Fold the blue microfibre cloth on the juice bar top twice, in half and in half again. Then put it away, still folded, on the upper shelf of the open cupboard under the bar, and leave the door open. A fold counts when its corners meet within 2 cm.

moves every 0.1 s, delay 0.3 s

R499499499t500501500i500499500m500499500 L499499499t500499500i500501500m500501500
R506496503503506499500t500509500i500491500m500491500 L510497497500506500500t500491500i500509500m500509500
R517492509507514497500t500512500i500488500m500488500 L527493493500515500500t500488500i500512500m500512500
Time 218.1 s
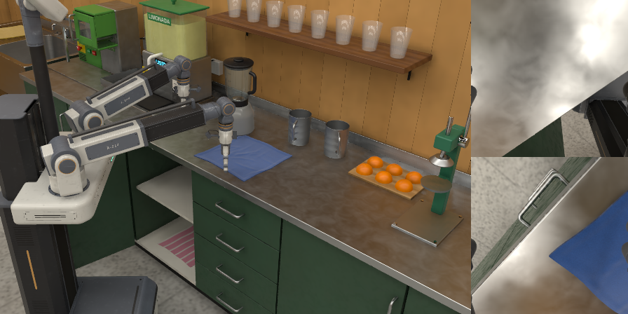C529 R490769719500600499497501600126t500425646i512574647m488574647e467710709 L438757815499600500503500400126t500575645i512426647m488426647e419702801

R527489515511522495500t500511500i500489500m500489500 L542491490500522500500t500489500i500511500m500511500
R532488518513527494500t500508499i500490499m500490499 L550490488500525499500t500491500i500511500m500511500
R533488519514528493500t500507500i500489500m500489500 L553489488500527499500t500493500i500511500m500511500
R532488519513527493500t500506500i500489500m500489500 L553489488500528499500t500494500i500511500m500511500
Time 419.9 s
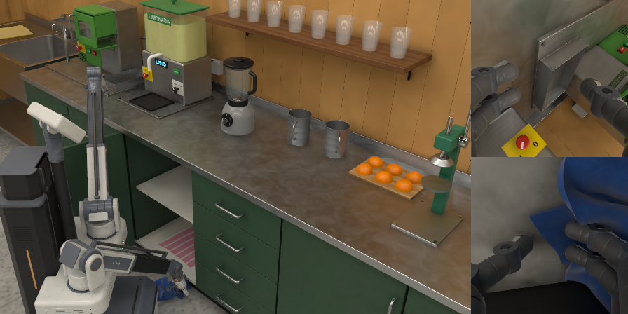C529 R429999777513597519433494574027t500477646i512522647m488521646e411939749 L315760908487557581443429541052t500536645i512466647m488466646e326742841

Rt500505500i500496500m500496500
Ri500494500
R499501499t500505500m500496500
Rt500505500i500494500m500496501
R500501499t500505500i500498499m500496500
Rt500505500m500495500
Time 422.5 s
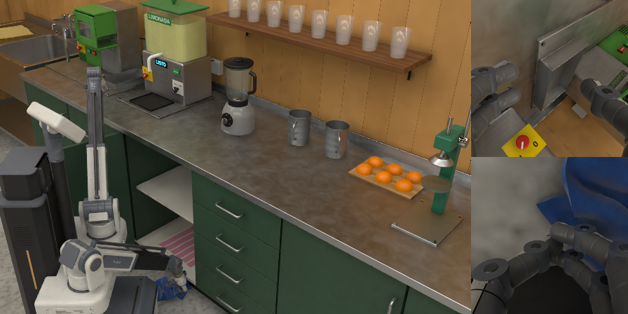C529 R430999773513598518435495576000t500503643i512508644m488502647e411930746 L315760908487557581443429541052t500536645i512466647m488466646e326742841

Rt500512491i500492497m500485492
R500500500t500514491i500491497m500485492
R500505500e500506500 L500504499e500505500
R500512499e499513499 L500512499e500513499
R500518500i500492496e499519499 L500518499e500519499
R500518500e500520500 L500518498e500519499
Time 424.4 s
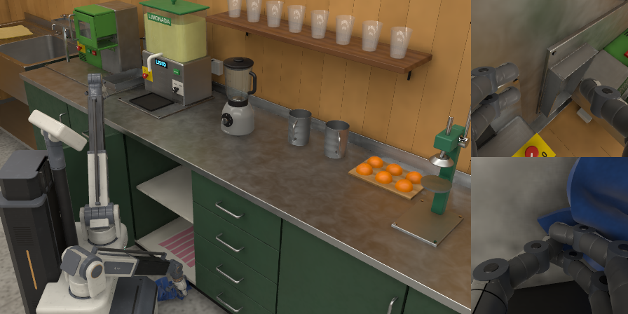C529 R430999774513598517435495576000t500503643i512508644m488502647e411939747 L315768908487557581443429541052t500536645i512466647m488466646e326751841

R501503501
R501501498
R502500495500500500500 L500499499
R503501491
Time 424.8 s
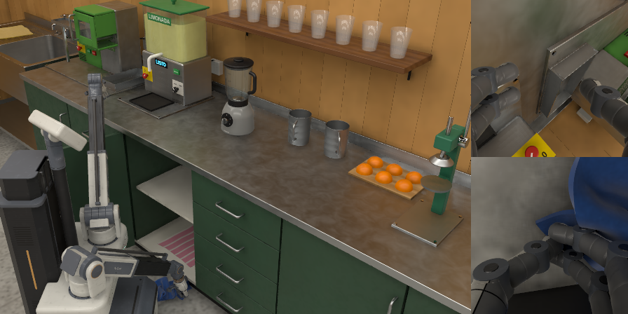C529 R431999775513598517436495576000t500503643i512507643m488502647e412941748 L315768908487557581443429541052t500536645i512466647m488466646e326751841

R503501487
R503501483
R504501480499501499500
R504501479
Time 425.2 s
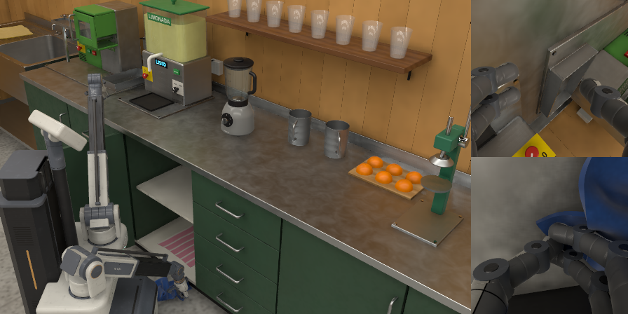C529 R432999772513598517436495576000t500503643i512507643m488502647e412940745 L315768908487557581443429541052t500536645i512466647m488466646e326751841

R504501479
R504501480500501500500
R504501482
R503501486499501500500
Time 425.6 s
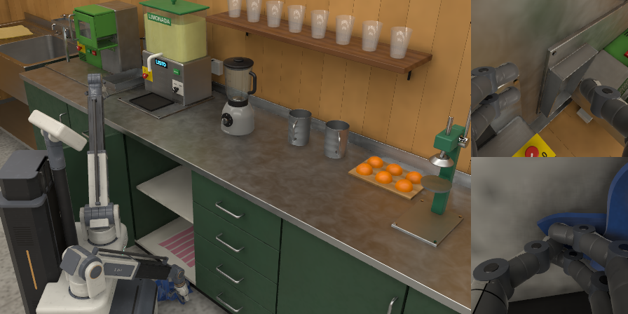C529 R434999764514598517437496577000t500503643i512507643m488502647e413940738 L315768908487557581443429541052t500536645i512466647m488466646e326751841

R502500490
R501501494
R500501497
hold
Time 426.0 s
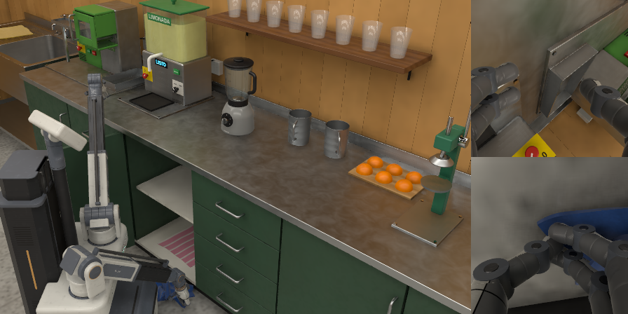C529 R435999759513598516438496578000t500503643i512507643m488502647e414940734 L315768908487557581443429541052t500536645i512466647m488466646e326751841

hold
R499495499499499500500t500514491i500493497m500484491
R497490498497499501500t500500497i500501500m500497496
R496482498496498503500t500484501i500512503m500515500
R495476498495498504500t500472503i500517504m500521501
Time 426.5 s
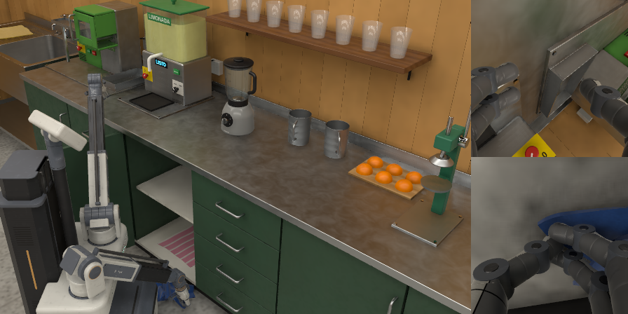C529 R435999758513598515438496578000t500503643i512507643m488502647e414939734 L315768908487557581443429541052t500536645i512466647m488466646e326751841

R494474498494497504500i500516503m500519501
R495475499494497504500t500482502m500514500
R496480499496498504500m500507500
R497485499497499503500
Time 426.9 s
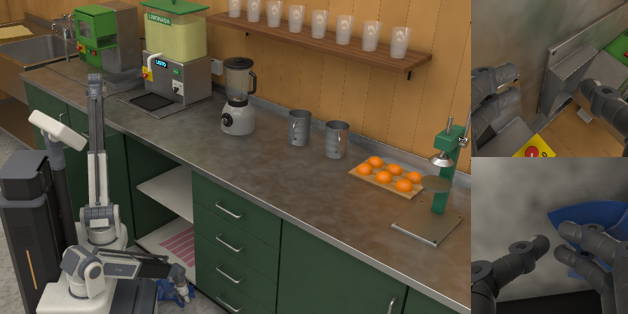C529 R433999757508599509435499576021t500481645i512521646m488518647e414931736 L315768908487557581443429541052t500536645i512466647m488466646e326751841

R498492499
hold
hold
R499507504500510501500t500503500i500497500m500497500
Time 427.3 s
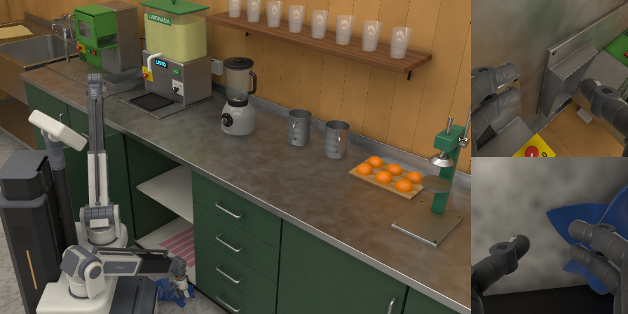C529 R431999756504600504434500575034t500474645i512525646m488525647e415925738 L315768908487557581443429541052t500536645i512466647m488466646e326751841

R498515507500520502500t500505499i500496499m500495499
R497518509500524502500t500503500i500498500m500497500
R497517508500524502500t500506498i500495499m500495499
R498515506500519502500t500499500i500501500m500501500
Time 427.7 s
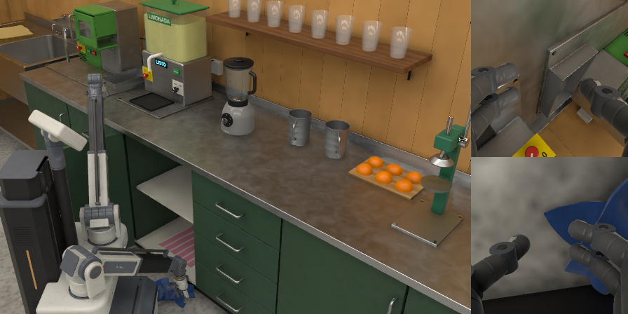C529 R431999758503600503445499584030t500476645i512523646m488523647e416928740 L315768908487557581443429541052t500536645i512466647m488466646e326751841

R498512505501513501500i500500501m500501500
R498510504501507500500t500498501
R499510504t500499501
R499510504
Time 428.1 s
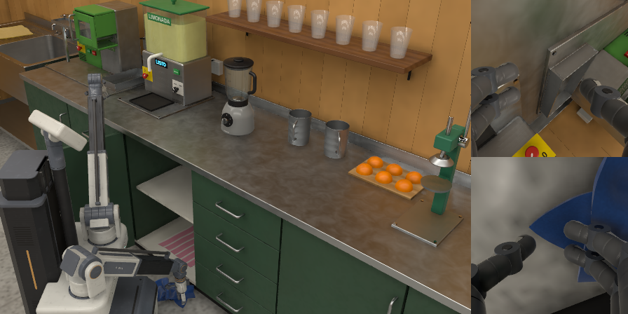C529 R430999760502600502470498595026t500478645i512521646m488521646e416934743 L315768908487557581443429541052t500536645i512466647m488466646e326751841

R499509504
R499506502
hold
Ri500501500
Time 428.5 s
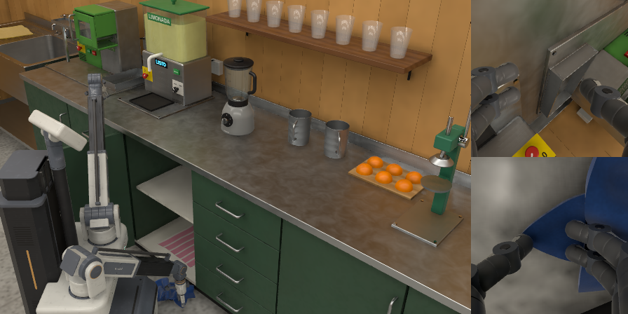C529 R429999762502600503473498596028t500477646i512522647m488522646e416939745 L315768908487557581443429541052t500536645i512466647m488466646e326751841

hold
Rt500504500i500496500m500497501
Rt500505500i500495500m500496500
Rm500495500
Rt500506500i500494500m500494500
R500501500t500506500i500494500m500495500
Rt500506500i500494500m500495500
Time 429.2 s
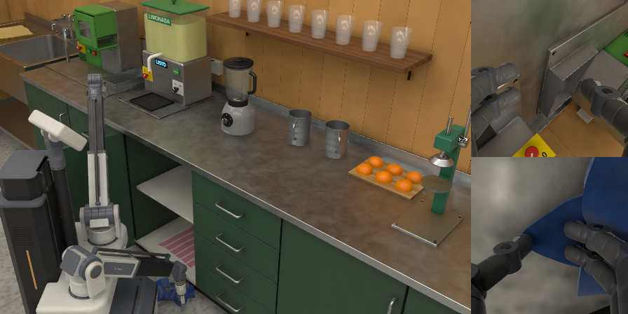C529 R429999762502600503473498596024t500479646i512519647m488520647e416939745 L315768908487557581443429541052t500536645i512466647m488466646e326751841

Rt500506500i500494500m500494500
Rt500506499i500493499m500494499
Rt500506499i500493499m500494499
Rt500506499i500493499m500494499
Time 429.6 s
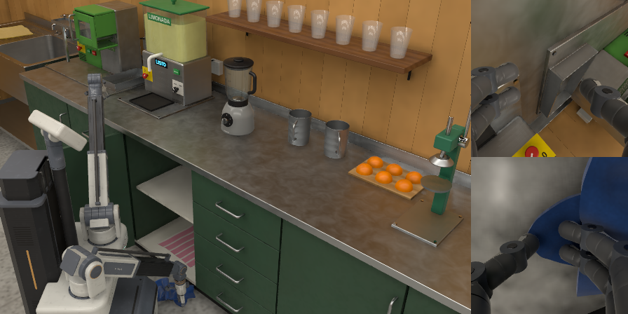C529 R429999762502600503473498596016t500483646i512515647m488516647e416939745 L315768908487557581443429541052t500536645i512466647m488466646e326751841

Rt500505500i500494500m500495500
Rt500505500i500494500m500495500
Rt500505500i500499499m500495500
Rt500506500i500499499m500494500
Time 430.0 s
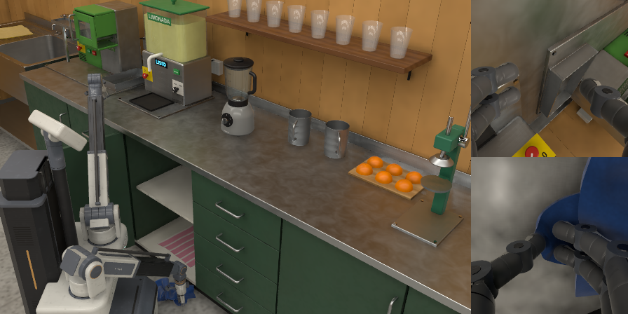C529 R429999763502600503473498596005t500489645i512510647m488510647e416939745 L315768908487557581443429541052t500536645i512466647m488466646e326751841

Rt500506500m500493499
R500498498m500497499
R500494497t500510495i500491497m500490495
R501489496501500500500t500518490i500485494m500483492
